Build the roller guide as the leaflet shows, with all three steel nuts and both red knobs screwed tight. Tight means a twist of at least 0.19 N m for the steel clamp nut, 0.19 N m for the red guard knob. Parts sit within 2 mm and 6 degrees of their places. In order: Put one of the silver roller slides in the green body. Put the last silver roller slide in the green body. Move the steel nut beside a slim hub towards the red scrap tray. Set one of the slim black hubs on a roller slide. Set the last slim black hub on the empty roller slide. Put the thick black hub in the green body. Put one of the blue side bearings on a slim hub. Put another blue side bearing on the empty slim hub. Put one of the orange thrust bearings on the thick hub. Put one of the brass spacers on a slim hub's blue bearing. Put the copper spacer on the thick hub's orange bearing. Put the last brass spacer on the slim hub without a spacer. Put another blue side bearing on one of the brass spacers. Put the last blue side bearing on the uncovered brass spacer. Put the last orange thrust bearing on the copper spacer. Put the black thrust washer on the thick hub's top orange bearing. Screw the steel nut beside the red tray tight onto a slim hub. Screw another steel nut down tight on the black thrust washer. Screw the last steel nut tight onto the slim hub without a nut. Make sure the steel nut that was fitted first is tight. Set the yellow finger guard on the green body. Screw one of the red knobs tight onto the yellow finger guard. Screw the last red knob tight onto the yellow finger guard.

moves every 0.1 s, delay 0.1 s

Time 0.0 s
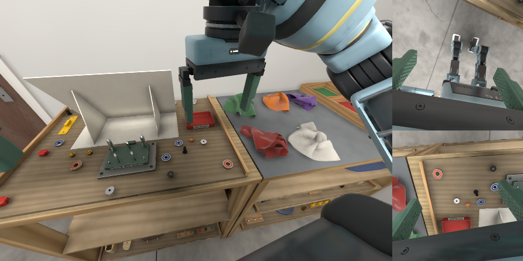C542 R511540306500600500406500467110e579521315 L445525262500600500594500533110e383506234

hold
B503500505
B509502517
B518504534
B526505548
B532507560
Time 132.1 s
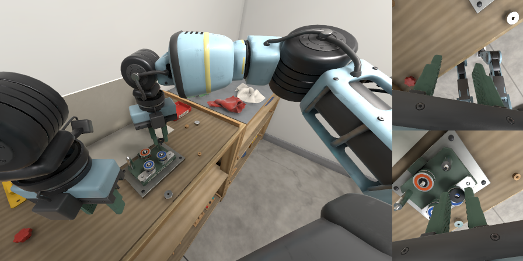C542 R468578325500600499593500537021e542518312 L456574274500600500600500501045e385533250

R470497494500514500500
R482508497500509500500
R494512500500505500500
R499507501
R500502500
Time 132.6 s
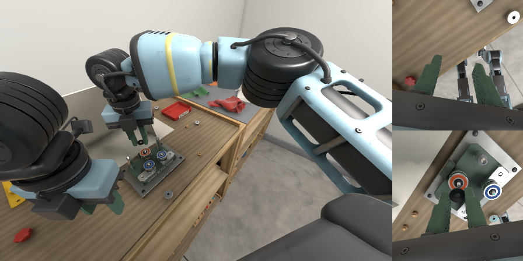C542 R457580324500600500598500518021e533520309 L456574274500600500600500501045e385533250

hold
hold
R500500500
hold
R500502499
R501505499
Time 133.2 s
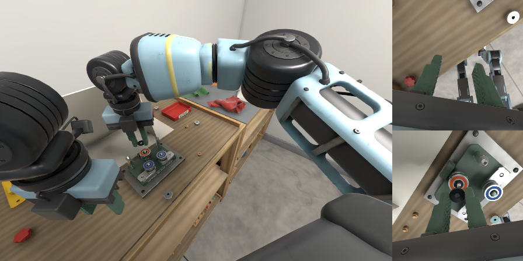C542 R457580323500600500598500519021e533520310 L456574275500600500600500501045e385533250

R502508499
R502510500
R502512500
R501512500
R501512500
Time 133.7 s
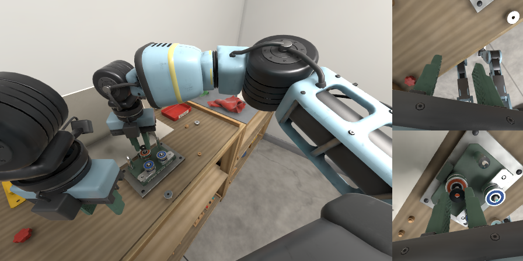C542 R458586323500600500598500519021e534523311 L456574275500600500600500501045e385533250

R501512500
R500509500
R500505500
hold
hold
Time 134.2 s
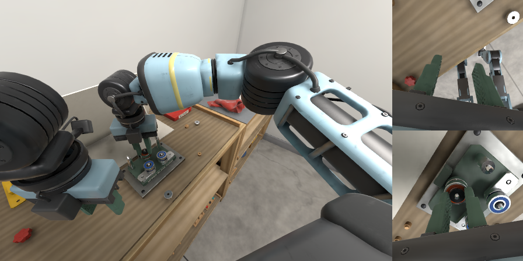C542 R458590323500600500598500519021e534525311 L456574275500600500600500501045e385533250

R500500500500500500515
R500500500500500500511
hold
hold
R500494500 L494500499
R500483501 L483500497
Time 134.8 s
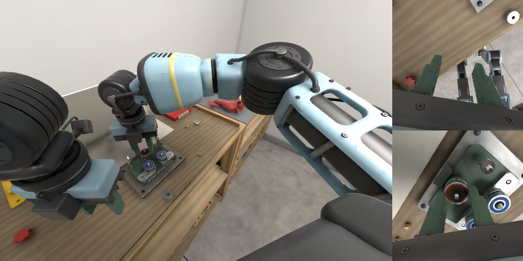C542 R458589323500600500598500519032e534524311 L456574274500600500600500501045e384533249

R505475498 L470500493
R514475493 L459500490e473502463
R527480487 L453500488
R539487482 L450500487
R546493480e547484504 L449500487
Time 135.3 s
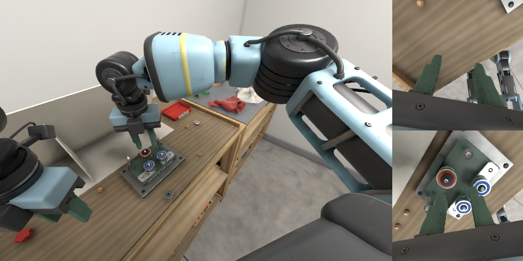C542 R467578319500600500598500519032e546516313 L436575270500600500600500501045e370536228

R548494480 L450499488
R547494481 L456499489
R544494481 L466499493
R537496483 L479500497
R529497488 L491500499
